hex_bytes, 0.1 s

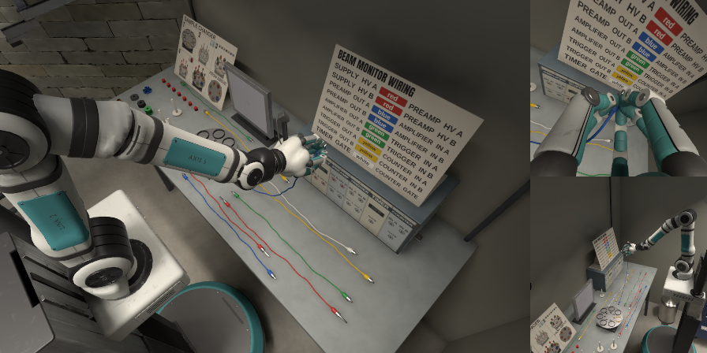R 96 657 528, 71 45 54, 45 30 -84, 7, tips 0 -10 143, 9 -3 143, 5 8 143, -5 13 145, -12 -9 144. Base. Camera 1064, -6 82 56, 100 7 0

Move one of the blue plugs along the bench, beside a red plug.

7BA8DB82A7738018A9FFF800800800800800800800800800800800800800800800800800800
